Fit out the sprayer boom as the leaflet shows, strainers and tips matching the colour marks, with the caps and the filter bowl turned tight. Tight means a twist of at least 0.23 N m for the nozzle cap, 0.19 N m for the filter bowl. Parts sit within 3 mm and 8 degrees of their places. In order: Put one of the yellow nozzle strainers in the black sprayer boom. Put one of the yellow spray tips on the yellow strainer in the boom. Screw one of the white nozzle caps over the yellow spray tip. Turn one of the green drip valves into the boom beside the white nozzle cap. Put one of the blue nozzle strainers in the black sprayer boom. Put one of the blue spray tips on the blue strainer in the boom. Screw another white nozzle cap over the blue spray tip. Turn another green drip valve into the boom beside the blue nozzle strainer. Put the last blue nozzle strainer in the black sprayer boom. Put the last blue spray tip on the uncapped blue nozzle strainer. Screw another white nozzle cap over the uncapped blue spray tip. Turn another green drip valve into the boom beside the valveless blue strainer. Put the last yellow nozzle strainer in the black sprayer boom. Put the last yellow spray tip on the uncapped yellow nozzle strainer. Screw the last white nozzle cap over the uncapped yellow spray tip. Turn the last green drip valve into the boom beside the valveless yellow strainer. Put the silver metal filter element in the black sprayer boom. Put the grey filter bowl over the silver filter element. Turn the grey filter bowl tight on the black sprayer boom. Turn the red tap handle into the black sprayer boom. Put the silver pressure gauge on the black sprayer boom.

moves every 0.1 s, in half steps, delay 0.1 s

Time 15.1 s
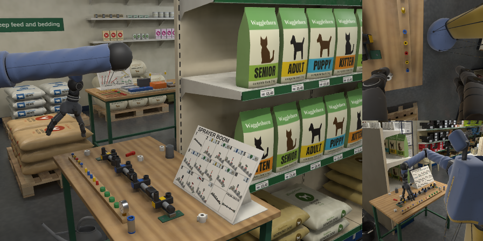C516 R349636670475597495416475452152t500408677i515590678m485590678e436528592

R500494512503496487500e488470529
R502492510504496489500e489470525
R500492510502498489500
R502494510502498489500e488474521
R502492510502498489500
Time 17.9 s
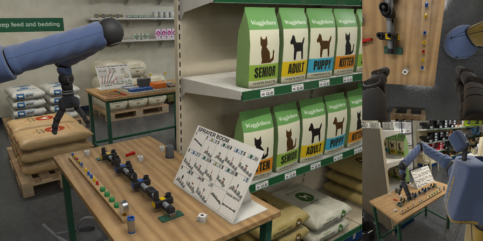C516 R354632678500600500416500446152t500408677i515590678m485590678e426506609

R498502498t500509500i500491500m500491500
R498508498t500512500i500488500m500488500
R498516498t500511500i500489500m500489500
R498522498t500509499i500490499m500490499
R498530498t500507500i500489500m500489500
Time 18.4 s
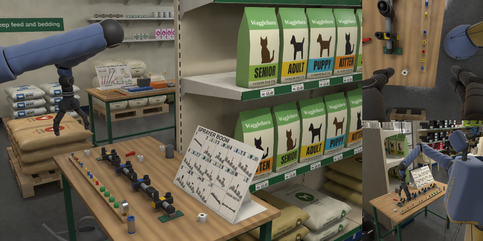C516 R354636678500600500416500446131t500422677i515576678m485576678e426508611

R498538498t500506500i500489500m500489500e502520510
R498544498500500500500t500506500i500488500m500488500
R496546501t500507500i500489500m500489500e508544507
R498548500t500507500i500489500m500489500e513560501
R500546498t500508500i500488500m500488500
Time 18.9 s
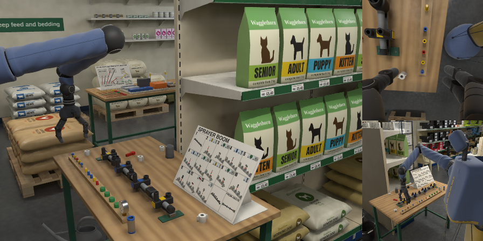C516 R354647679500600499416500446106t500431677i515560678m485560678e426514614

R498544500t500508500i500488500m500488500
R496542499t500509500i500488500m500488500
R498534500t500509500i500488500m500488500
R498526498t500509500i500488500m500488500e507536494
R498518498t500509500i500488500m500488500e510538490
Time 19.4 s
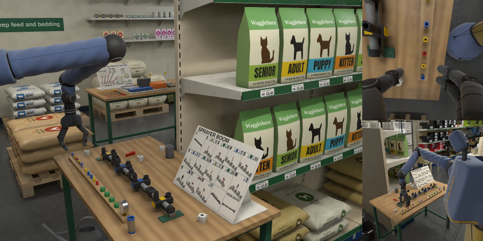C516 R354658679500600500416500446076t500444677i515542678m485542678e427523617

R497512496t500511500i500488500m500488500
Rt500511500i500494500m500494500e507518492
Rt500512500i500495500m500495500
Rt500512500i500497500m500497500
Rt500505500i500499500m500499500
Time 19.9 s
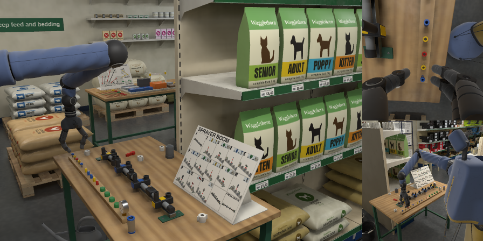C516 R354661679500600500416500446045t500462677i515529678m485529678e428529616

Rt500507498i500493498m500493498
Rt500505500i500499500m500499500
R500502498t500507498i500496499m500496499
R500506498t500512497i500492498m500492498
R498514498t500501500i500502500m500502500
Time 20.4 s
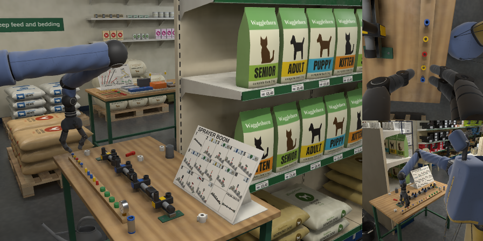C516 R354662679500600500416500446029t500473675i515524677m485524677e428529616

R498520498i500504501m500504501
R500524498t500495502
R499524496
R497524496
R498522498
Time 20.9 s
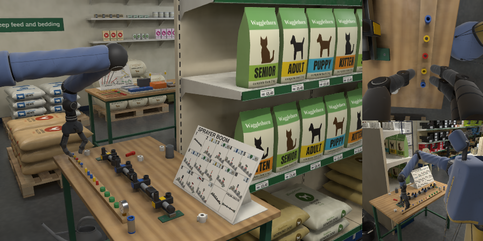C516 R355668679500600500416500446034t500471676i515528678m485528678e428532617

R498516498
R498508498
R498502498
hold
hold
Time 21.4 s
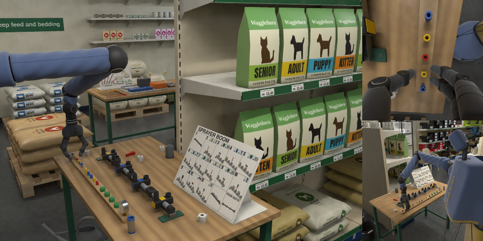C516 R355671679500600500416500446034t500471676i515528678m485528678e428535618

Rt500504500i500496500m500496500
Ri500495500m500495500
Rt500505500
Rt500504500i500495500m500495500
Rt500504500i500495500m500495500
Rt500504500i500495500m500495500
